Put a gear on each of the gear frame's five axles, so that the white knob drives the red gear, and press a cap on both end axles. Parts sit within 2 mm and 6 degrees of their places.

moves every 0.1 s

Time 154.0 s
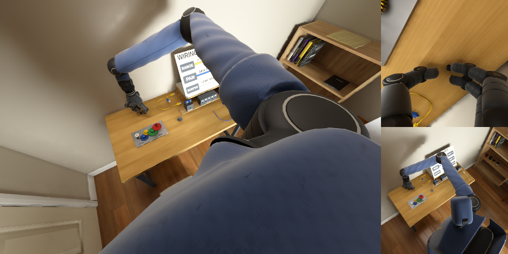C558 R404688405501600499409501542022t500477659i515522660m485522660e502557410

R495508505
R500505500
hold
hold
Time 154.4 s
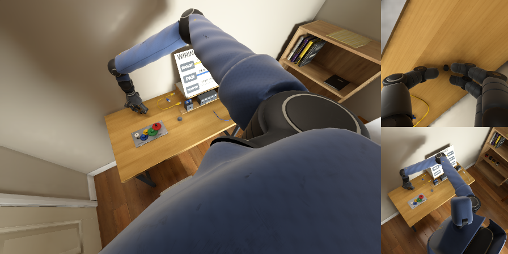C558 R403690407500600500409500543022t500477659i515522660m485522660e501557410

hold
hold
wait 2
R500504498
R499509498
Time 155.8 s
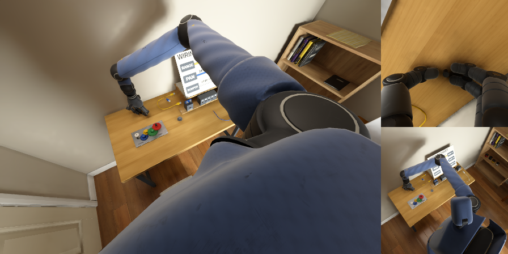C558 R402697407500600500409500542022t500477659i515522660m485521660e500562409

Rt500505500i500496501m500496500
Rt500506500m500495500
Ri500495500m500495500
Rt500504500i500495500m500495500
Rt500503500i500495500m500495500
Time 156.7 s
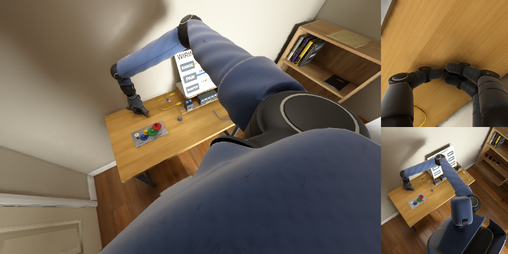C558 R402697407500600500409500542003t500486659i515511660m485511660e500562409

Rt500499500i500498500m500499500
Rt500501499i500500499m500499499
Rt500503498i500500499m500499498
hold
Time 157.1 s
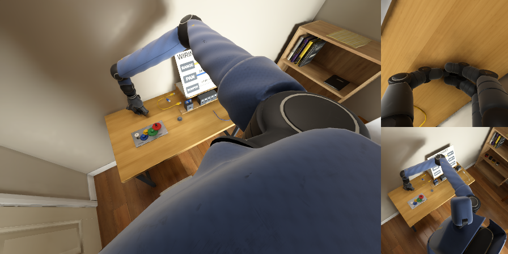C558 R402697407500600500409500542001t500486658i515510660m485510660e500562409

Rt500503498i500498499m500498499
Rt500503499
hold
hold
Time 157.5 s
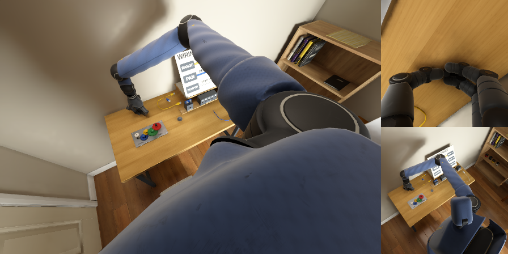C558 R402697407500600500409500542000t500488658i515510659m485508659e500562409

R500494494t500501500i500499500
R501490488
R503488478
R505487470i500498499e501495501
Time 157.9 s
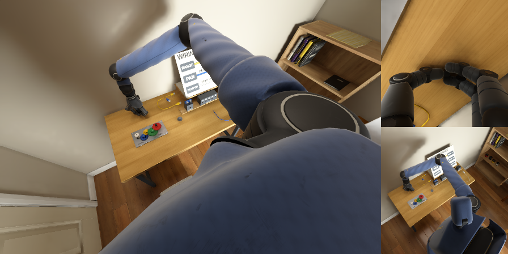C558 R403694402500600500409500542000t500488658i515510660m485508659e501561409

R505486463e501493501
R505485457t500502499e499496500
R506485454e497499499
R505484455m500499500e496497499
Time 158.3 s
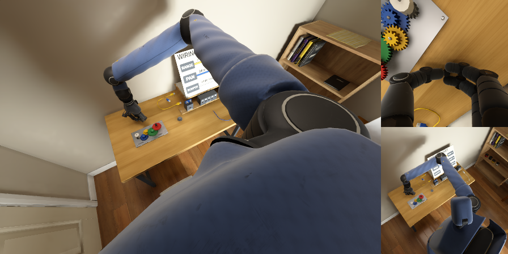C558 R406688384500600501409499542000t500488658i515510660m485508659e501558410

R505485455e495496499
R506484456i500497499
R506484456t500502499m500498499
R505487457
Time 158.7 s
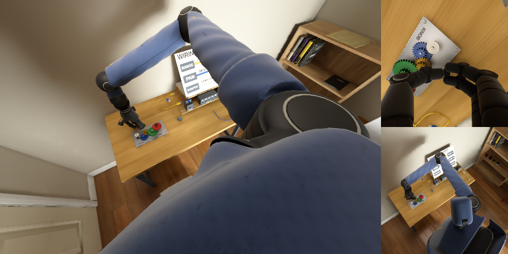C558 R409681365499600501409499542000t500488658i515510660m485508659e499556409

R504491463
R503495472i500498499e491501497
R502500485m500499500e495502498
R501503495e498502499
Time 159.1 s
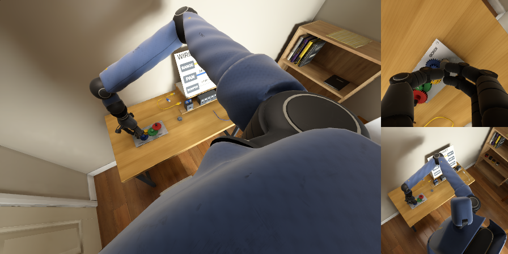C558 R410680354500600501409500542000t500488658i515509660m485508659e495556408

R500503498e500502500
Re501504500
hold
hold
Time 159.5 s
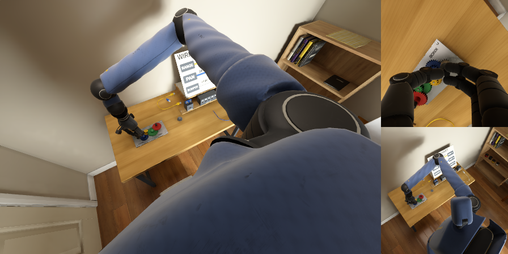C558 R410681353500600500409500542000t500488658i515509660m485508660e494557408

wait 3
R500499498
R501501497
R501503497
R501503498
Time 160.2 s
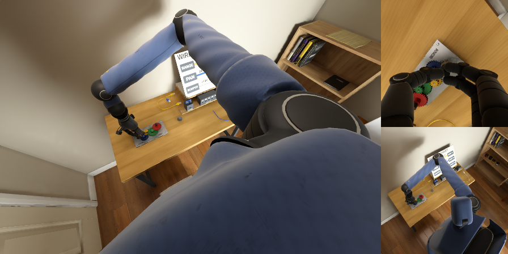C558 R410681353500600500409500542000t500488658i515509660m485508660e494557408

R500503498
R500503499
R500503499
R500502499
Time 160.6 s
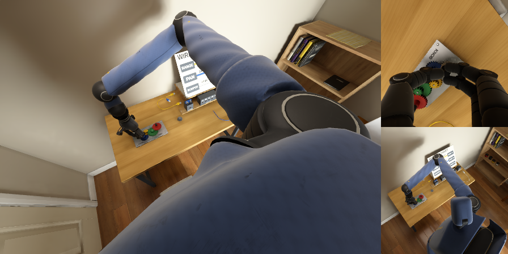C558 R411683353500600500409500542000t500488658i515509660m485508660e494559408

R500502498
hold
hold
hold
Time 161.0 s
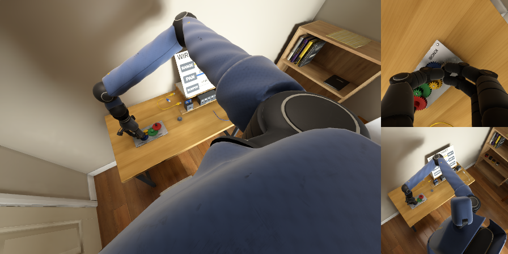C558 R411684353500600500409500542000t500488658i515509660m485508660e494559408

Rt500501499i500499499m500500499
Rt500496500i500504500m500506500
Rt500491501i500510500m500511501
Rt500489502i500511500m500512501
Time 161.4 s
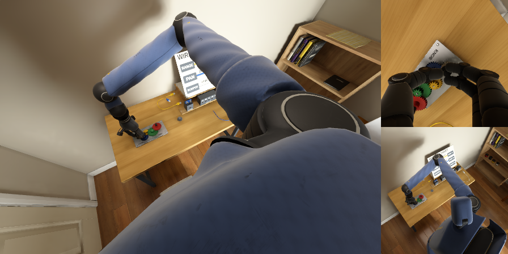C558 R411684353500600500409500542005t500485658i515513660m485512659e494559408

Rt500491501i500511501m500512501
Ri500506500m500507500
hold
Rm500501500
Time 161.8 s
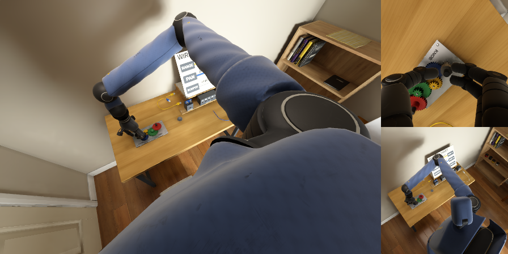C558 R411684353500600500409500542025t500476659i515523660m485523660e494559408

hold
hold
R500497499
R500494499
R499491499
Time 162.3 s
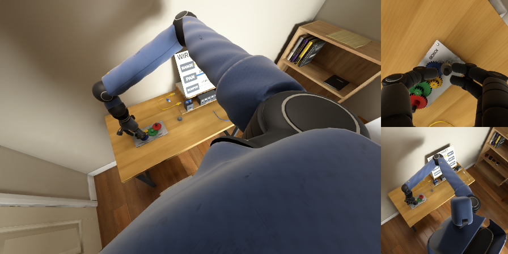C558 R411683353500600500409500542025t500475659i515523660m485523660e494559408

R499490499
R495491501
R489495504
R487498505e493496498
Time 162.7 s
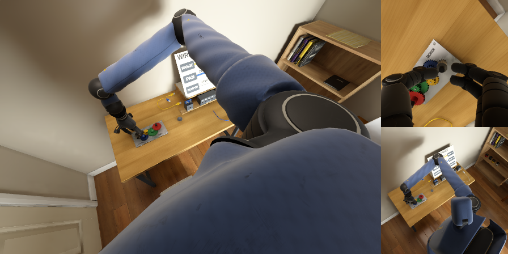C558 R407680354500600500409500542025t500475659i515523660m485523660e493557408

R489499504e494499498
R492500502e497501499
R497503500
R499505499
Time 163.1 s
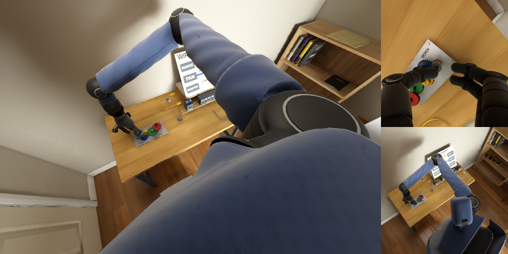C558 R405681356500600500409500542025t500476658i515523660m485523660e491556407

R500505499
R500505499t500500501
R499506499
R499506499t500500502
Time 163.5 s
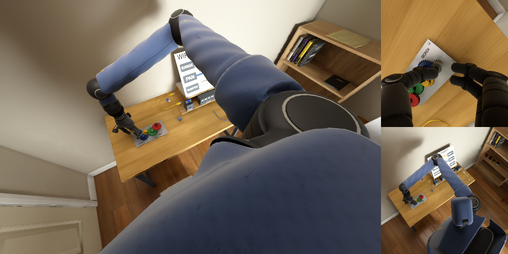C558 R405682356501600500409501542024t500476657i515523660m485523660e490557407

hold
Rt500500503
Rt500500504
hold
R499500499
R499490499t500500505
R501477499
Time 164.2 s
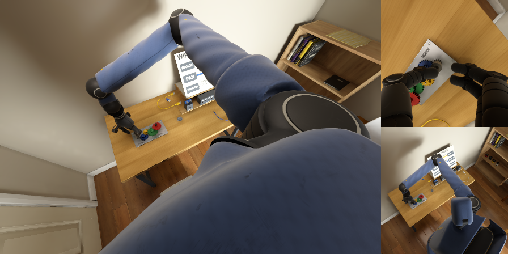C558 R405680356501600500409501542024t500476660i515523660m485523660e491556407

R504462499t500501500e509477504
R512454500t500500498e515471507
R522454502t500500497e526472509
R530460503e531467509
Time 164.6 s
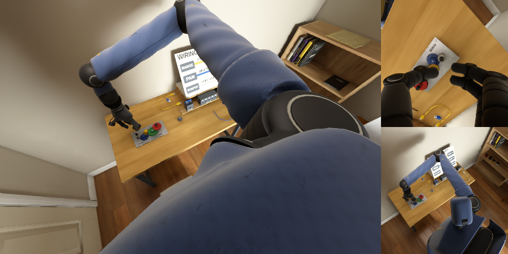C558 R410663357500600500409499542024t500476660i515523660m485523660e498545410

R531463506e531459507
R529471505500501499500e527466504
R523479503e520470501
R516486501e513473499
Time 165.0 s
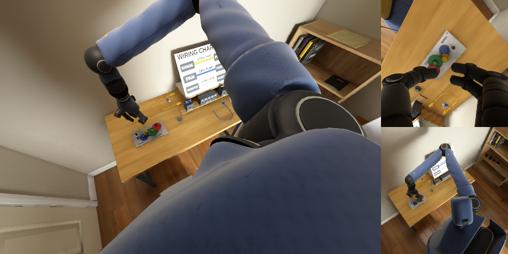C558 R422650359499600501409499542024t500476659i515523660m485523660e509529411

R508492500e507484499
hold
hold
hold
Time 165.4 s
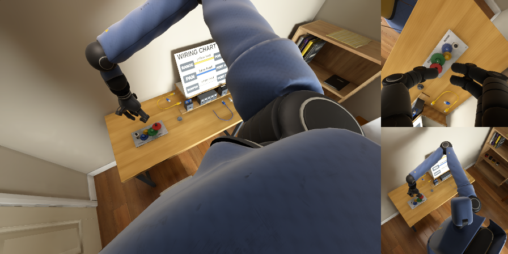C558 R424648360500600501409500542024t500476659i515523660m485523660e511524411

hold
hold
hold
hold
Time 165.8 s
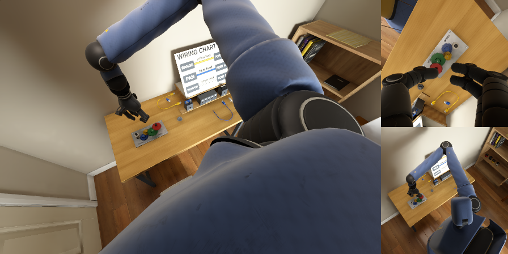C558 R424648359500600500409500542024t500476659i515523660m485523660e510524411

hold
hold
hold
hold
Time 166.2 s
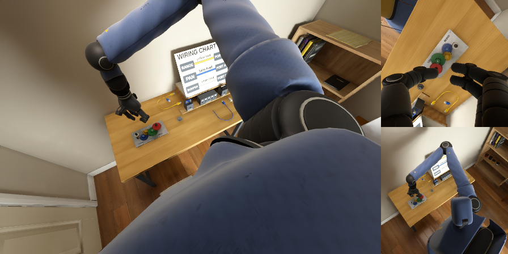C558 R424648360500600500409500542024t500476659i515523660m485523660e510524411

done
